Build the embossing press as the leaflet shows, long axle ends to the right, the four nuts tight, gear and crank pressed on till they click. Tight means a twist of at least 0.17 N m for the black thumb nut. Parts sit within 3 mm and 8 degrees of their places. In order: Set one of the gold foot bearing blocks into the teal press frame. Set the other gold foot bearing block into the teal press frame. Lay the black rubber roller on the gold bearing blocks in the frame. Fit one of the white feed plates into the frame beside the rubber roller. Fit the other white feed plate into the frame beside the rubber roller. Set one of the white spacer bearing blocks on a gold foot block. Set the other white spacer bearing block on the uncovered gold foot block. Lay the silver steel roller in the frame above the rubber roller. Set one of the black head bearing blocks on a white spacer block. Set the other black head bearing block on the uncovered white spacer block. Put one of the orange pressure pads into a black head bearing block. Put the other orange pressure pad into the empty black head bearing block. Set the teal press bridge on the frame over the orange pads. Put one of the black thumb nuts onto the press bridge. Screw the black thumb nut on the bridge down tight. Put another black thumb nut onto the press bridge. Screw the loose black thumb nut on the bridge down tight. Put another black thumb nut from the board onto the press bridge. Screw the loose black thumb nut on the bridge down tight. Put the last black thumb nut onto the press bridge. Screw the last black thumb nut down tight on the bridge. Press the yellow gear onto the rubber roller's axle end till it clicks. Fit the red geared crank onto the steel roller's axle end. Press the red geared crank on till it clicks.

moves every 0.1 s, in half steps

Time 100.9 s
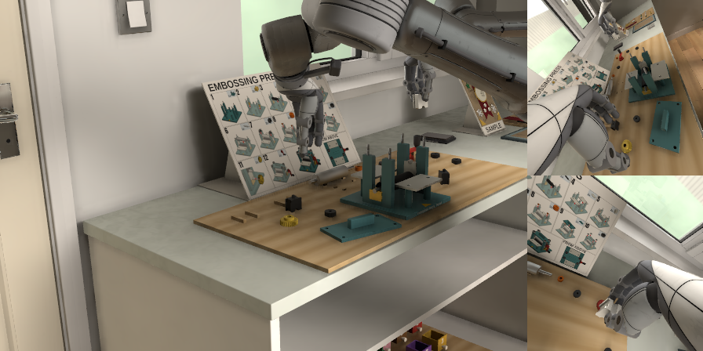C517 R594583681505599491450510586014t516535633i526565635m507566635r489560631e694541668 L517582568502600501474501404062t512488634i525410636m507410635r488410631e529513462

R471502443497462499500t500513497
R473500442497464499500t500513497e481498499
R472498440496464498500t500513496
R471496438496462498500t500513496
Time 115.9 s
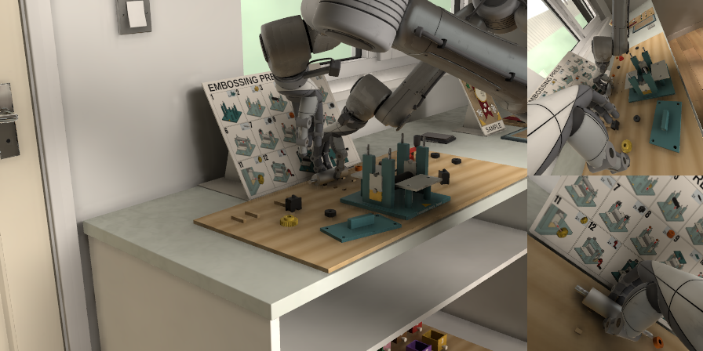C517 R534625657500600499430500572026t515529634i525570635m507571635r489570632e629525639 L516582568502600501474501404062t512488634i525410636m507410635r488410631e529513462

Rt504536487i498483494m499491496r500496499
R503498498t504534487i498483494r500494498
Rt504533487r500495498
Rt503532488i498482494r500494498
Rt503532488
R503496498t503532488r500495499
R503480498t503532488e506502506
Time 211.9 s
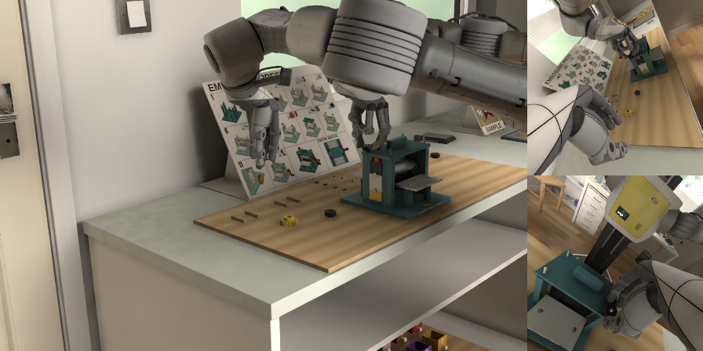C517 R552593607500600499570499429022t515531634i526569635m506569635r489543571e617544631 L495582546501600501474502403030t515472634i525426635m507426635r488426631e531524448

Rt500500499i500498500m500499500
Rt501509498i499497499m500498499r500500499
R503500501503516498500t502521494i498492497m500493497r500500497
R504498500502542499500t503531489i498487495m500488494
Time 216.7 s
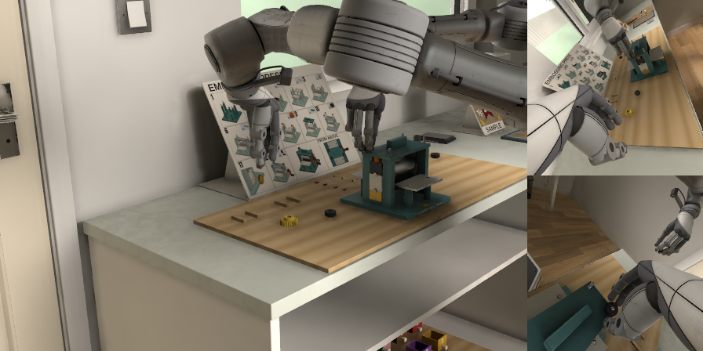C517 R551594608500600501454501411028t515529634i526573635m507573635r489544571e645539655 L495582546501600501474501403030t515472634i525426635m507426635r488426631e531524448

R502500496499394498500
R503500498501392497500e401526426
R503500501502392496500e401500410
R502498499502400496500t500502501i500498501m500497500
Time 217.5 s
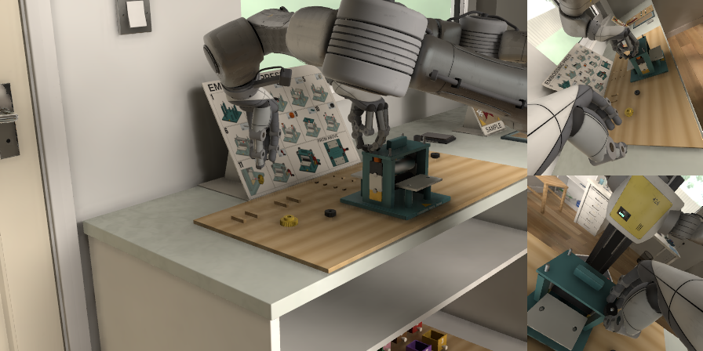C517 R552594607500600499570500429019t515532635i526567636m507566636r489544571e616544631 L495582546501600501474502403030t515472634i525426635m507426635r488426631e531524448

R505498501t501511497i499495498m500496498r500500498
R505498501502512499500t501515495i499494497m500495497r500500497e500494500
R504498500502536499500t501515496i499494498r500500497
R504498500503564501500t501517495i499493498m500494498r500500497
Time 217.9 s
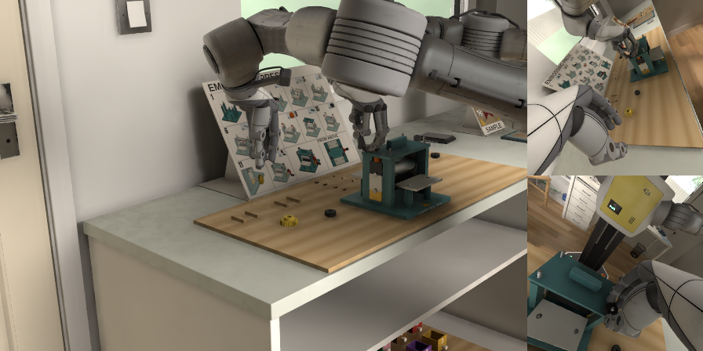C517 R551594607501600501556500417016t516533634i526566635m507565634r489544568e618542633 L495582546501600501474502403030t515472634i525426635m507426635r488426631e531524448

R505498501501588502500t502520493i498491497m499493497r500500497
R505496501498602501500t502521493r500500497
R507496500498608501500t501519493r500500497e589480573
R506496499498608501500t501519494r500501497
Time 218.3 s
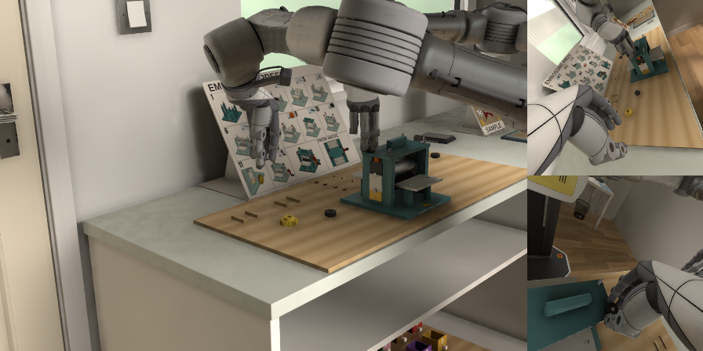C517 R551594607501600502484502401015t516534634i525567635m506565634r489544564e634540648 L495582546501600501474502403030t515472634i525426635m507426635r488426631e531524448

R506496499499608503500t501518494r500501497e583442542
R504496500498602504500t501519494r500501497
R504496500498590504500t501519494m500494498r500501498e548406495
R504496500499582503500t501518494
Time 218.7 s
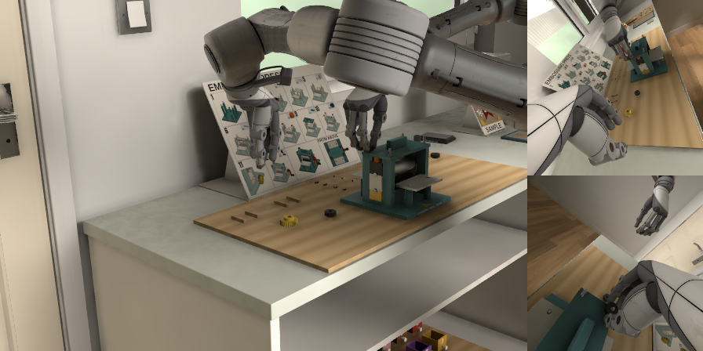C517 R551594607502600501423502437015t516534634i525567635m506565634r489545561e649523652 L495582546501600501474502403030t515472634i525426635m507426635r488426631e531524448

R504496500499574503500t501518494r500502499
R504494500499566503500t500517494e503418454
R506496499499560503500t500517494e503478489
R506496499499562503500t500517494e502536524
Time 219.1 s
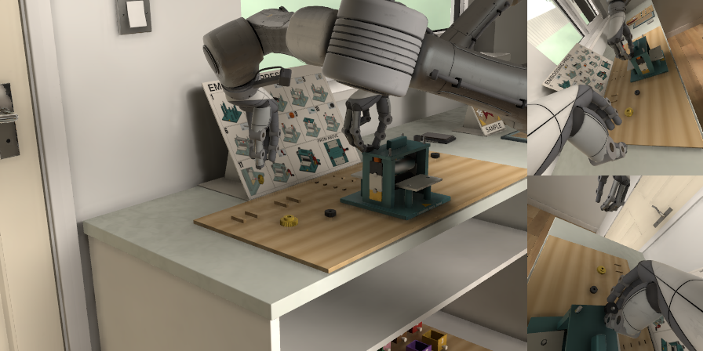C517 R551594607502600500403501475016t516535634i525567635m506565635r489547560e651507645 L495582546502600501474502403030t515472634i525426635m507426635r488426631e531524448

R504496500499580503500t500516495
R503496501501598502500t500516495i499490497
R502496499501606502500t499515495 L502496496500500500500
R502496499501608502500t499516495
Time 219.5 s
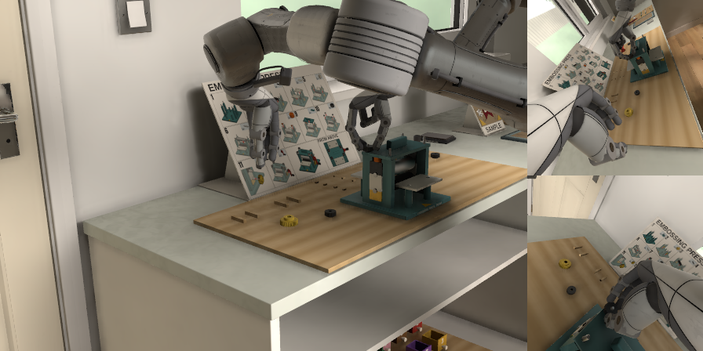C517 R551594608500600499409501542015t516535634i526567635m506565635r489547560e645512645 L495582546501600501474502403030t515472634i525426635m507426635r488426631e531524448

R502496499500606500500t499516495e424478426
R503496498502602499500t499516495m500495498
R503496498503586498500t499516495
R502496499503566498500t499511497i499494499m500497499
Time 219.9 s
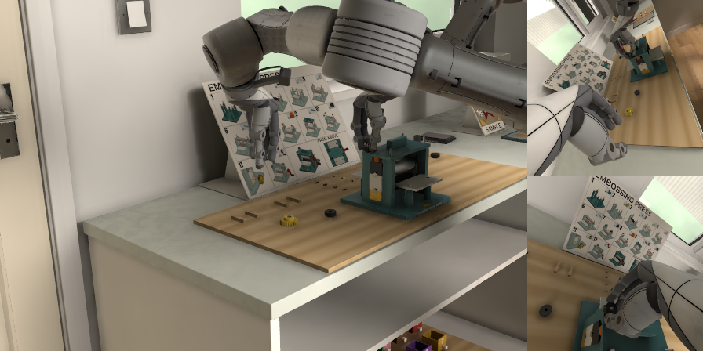C517 R551594608499600499467501595015t516534634i526566635m506565634r489547560e631508630 L495582546502600501474501403030t515472634i525426635m507426635r488426631e531524448

R502494499502542499500t500503499i500498499m500499499
Rt500499500i500501500m500501500
R503494501500478500500e510496508
R503496501500444500500i500501500
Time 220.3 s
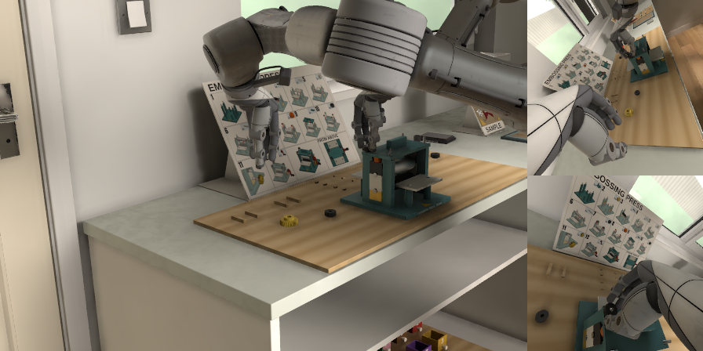C517 R551594608500600499467501594019t516532634i526568635m506566635r489547560e629508627 L495582546502600501474501404030t515472634i525426635m507426635r488426631e531524448

R504496500500416500500t500499500i500501500m500501500
R504498500500400500500t500497500i500503500m500503500e566518573
R504498500498394501500i500503500m500504500
R503500498498392501500e571528570
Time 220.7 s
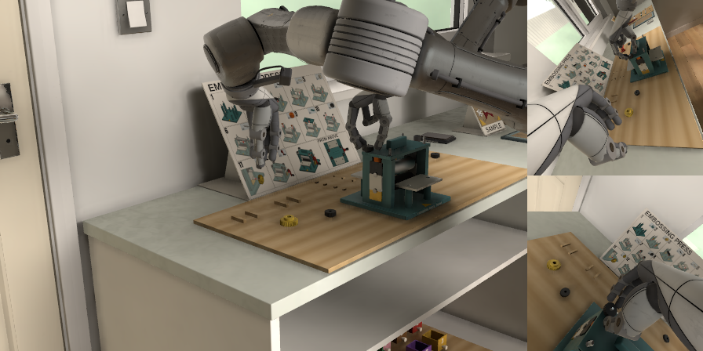C517 R551593608501600500412501548024t515530634i526571635m506569635r489547560e642510641 L495582546502600501474501403030t515472634i525426635m507426635r488426631e531524448

R503498501497390502500m500503500r500499503
R503498501497394502500i499501500r500497506e546504531
R504498502497410502500t500499500i499501500m500502500r500497507e523480503
R501496502497428502500r500498507
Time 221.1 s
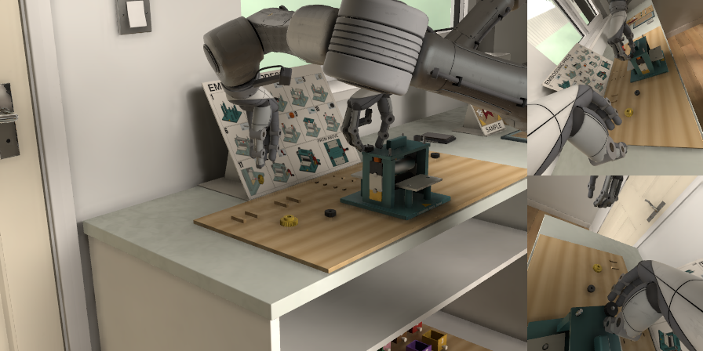C517 R551594607501600500403501477027t515529634i526572635m506572635r489544567e651510647 L495582546502600501474501403030t515472634i525426635m507426635r488426631e531524448

R500496500498434501500i500501500r500499505e499528514
R502498499498432501500e495598547
R503498501498424501500r500500502e486642555
R504498502498418501500e468638533
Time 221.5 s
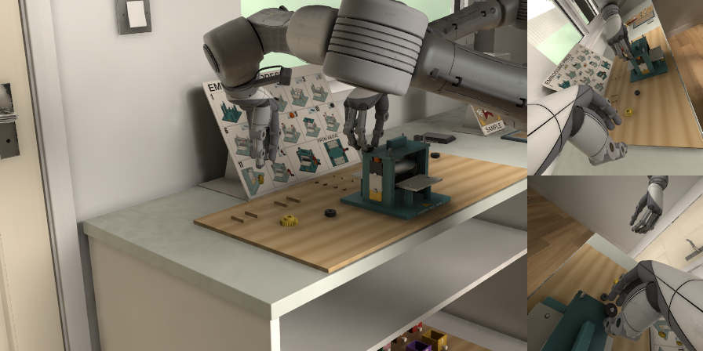C517 R551594607500600501428501430028t515529634i526573635m506572635r489543571e650526655 L495582546501600501474501403030t515472634i525426635m507426635r488426631e531524448

R504500500499408498500
R503500498499398498500
R501500497499392498500
R502500499501392497500e403530429
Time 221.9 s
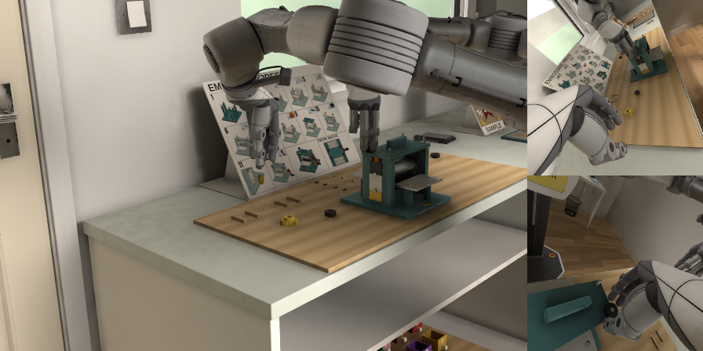C517 R551594607499600500497500400028t515528634i526573635m506572635r489543571e637545651 L495582546501600501474501403030t515472634i525426635m507426635r488426631e531524448

R504500500501392497500e399504415
R504496500502396499500t500501500i500499500
R502496499503412498500t501504500i500496500m501496500e425498416
R502498499503434498500e444490431
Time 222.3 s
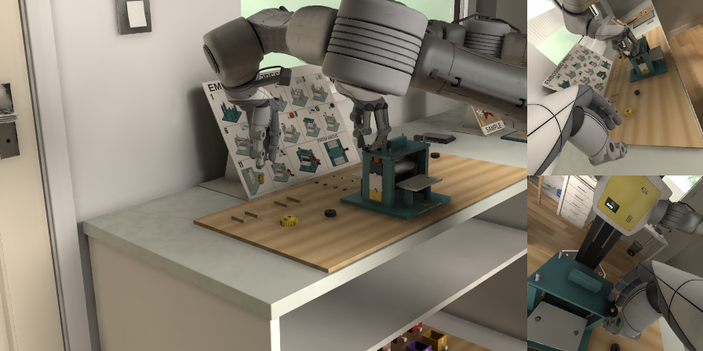C517 R552594607499600499558500419026t515530634i526572635m506572635r489543571e620546635 L495582546502600501474501403030t515472634i525426635m507426635r488426631e531524448

R502498499503464498500t501504500i500496500
Rt500499500i500496500m500496500
Rt500504499i500499500m500499500
R504498500t501514496i499495498m499495498r500500497
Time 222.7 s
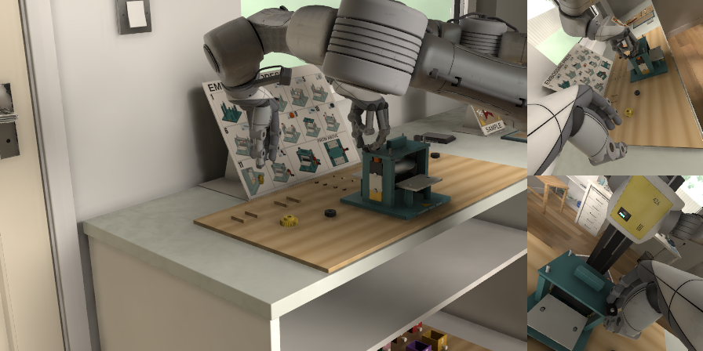C517 R552594607500600500570500429020t515532634i526567635m507567635r489543571e616544631 L495582546502600501474501404030t515472634i525426635m507426635r488426631e531524448

R504498500502506499500t502525491i498490496m499491495
R504500500502530499500t503528490i498489496m499489495r500500497
R504500500503556501500t503528490i498489496m500488495r500500497e529498538
R504500500503582501500t502528489i498488496m500487495r500500497
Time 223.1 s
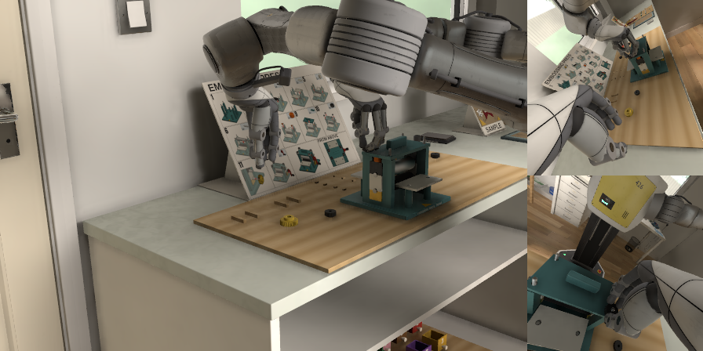C517 R551594607501600502547501412015t516535633i525565634m507566634r489544567e620544635 L495582546502600501474502404030t515472634i525426635m507426635r488426631e531524448

R503500501500600500500t502527489r500500497e572490571
R503500501498606501500t502525490i499489496m499488495r500500497e584478572
R503502501497606502500t501522492i499490496m499489495r500501497
R503502501497606502500t501520493i498491497r500501497e584452548
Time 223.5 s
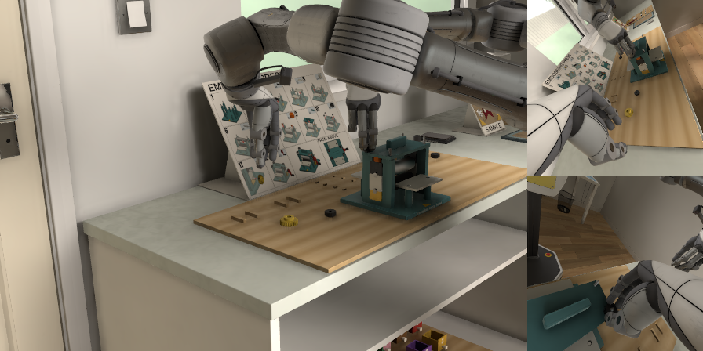C517 R551594607502600502480502402013t516537633i526565634m507567634r489544564e637538650 L495582546502600501474501403030t515472634i525426635m507426635r488426631e531524448

R504504500498604501500t500514496i498493498m499491497
R504504500499596503500t499508498i499496499m499494498r500501499
R503504501498586504500t498502499i500499499m500497499r500501500e537404483
R501504502498576504500t498502500i500499500m500498500r500500502
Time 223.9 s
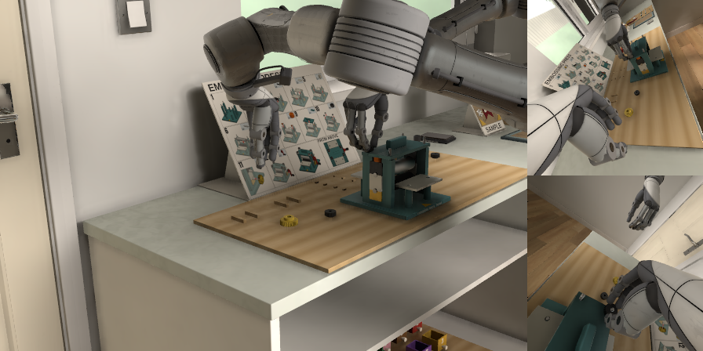C517 R551594607502600500416502446016t516534633i526566634m507567634r489545562e649519651 L495582546502600501474501403030t515472634i525426635m507426635r488426631e531524448

R504504502499568503500t498503499i499500500r500500503
R507504500501562502500t499505499i499499500m500498499r500499503e501450469
R506504499500562500500t499507498i499497499m500497498e503516512
R505502501498578501500t499508498i499495499m500495498e495548526
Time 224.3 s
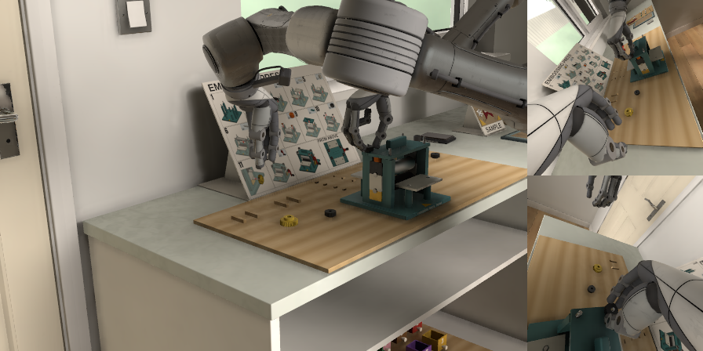C517 R551594607502600499400502492016t516535633i526567635m507567634r489544565e651508646 L495582546502600501474502403030t515472634i525426635m507426635r488426631e530524448

R505502501499596503500t499509498
R504502500502604503500t499509498i499493498m500494498
R502502499501606502500t499509498e433484444
R500502500500608500500t499511497i499492498m500493498r500501499
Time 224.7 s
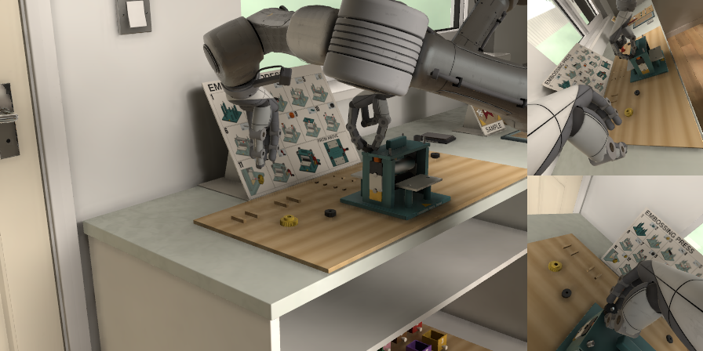C517 R551594608500600497423501564015t516535634i526566635m507566634r489544565e642510642 L495582546502600501474501403030t515472634i525426635m507426635r488426631e531524448

R503502501502606499500t499513496
R503502501503590498500t499514496i498493498r500501498e432492426
R503502501503572498500t499512496i498494498m500495498
R504500500502548499500t500505499i499498499m500498499r500499500
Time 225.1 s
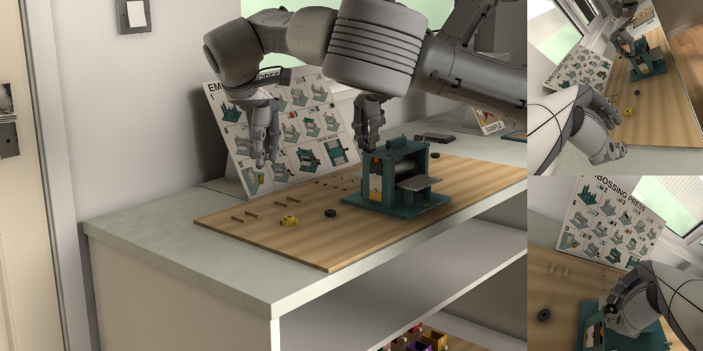C517 R551594608499600498474501597015t516535634i526565635m507566635r489545563e629507628 L495582546502600501474501403030t515472634i525426635m507426635r488426631e531524448

R505500501502524499500t500499500i501500500m500501500r500500501
R505498501502490499500i500501500r500500501
R505498501503458501500t500499500m500501500
R505498501501430502500t500499500i499501500m500501500e543502549
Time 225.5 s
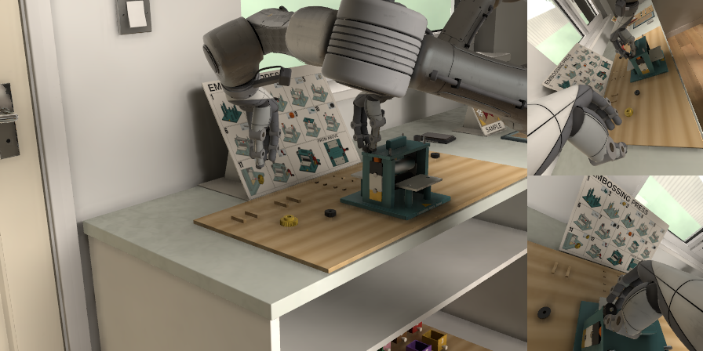C517 R551594608499600499459500591019t516532634i526567635m507567635r489545564e630508629 L495582546502600501474501404030t515472634i525426635m507426635r488426631e531524448

R503498501500410500500t500498500i500503500m500503500
R503498501498402501500t499497500i500504500m500505500
R503500501498400501500m500503500e565528568
R503500501498402501500i500503500m500502500r500499503
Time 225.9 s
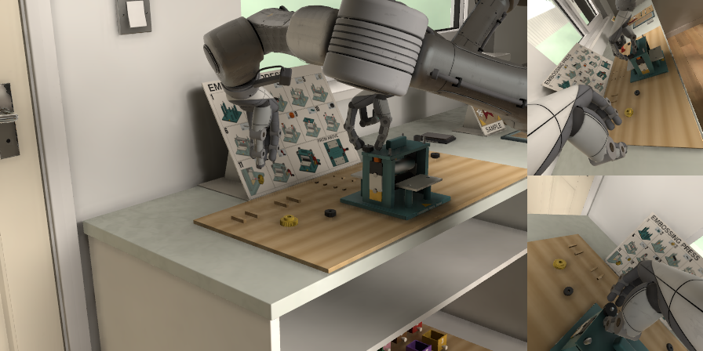C517 R551594608501600499409502541026t515529634i526571635m507571635r489545564e643511643 L495582546502600501474501403030t515472634i525426635m507426635r488426631e531524448

R504498500498404501500m500501500r500499505e551518544
R503496501498412504500r500499505
R503498501497422502500r500499504e519482501
R502496503498428501500t500499500
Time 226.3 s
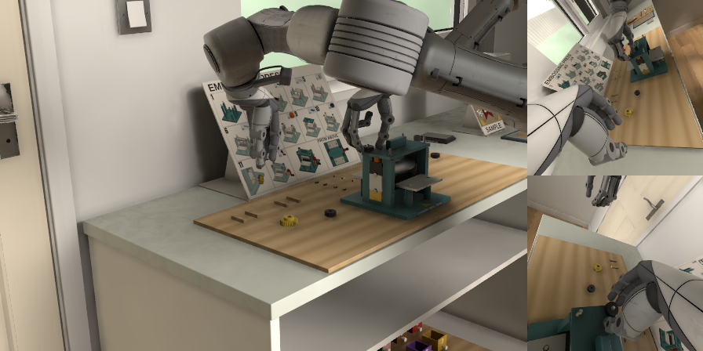C517 R551594608502600500402502479027t515529634i526572635m507572635r489543570e651511648 L495582546502600501474501403030t515472634i525426635m507426635r488426631e531524448

R500494500499432503500i499500500m500501500e497522511
R500498500498434501500e497590546
R504500502500432500500e488624551
R504500502500420500500
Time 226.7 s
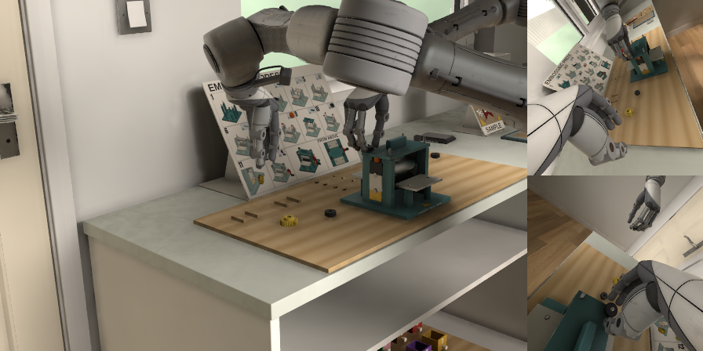C517 R551594608501600501426501433028t515528634i525572635m507573635r489543571e651524654 L495582546502600501474501403030t515472634i525426635m507426635r488426631e531524448

R504498500499412498500
R502498496499420498500
R502498496499438498500
R503500501499466498500
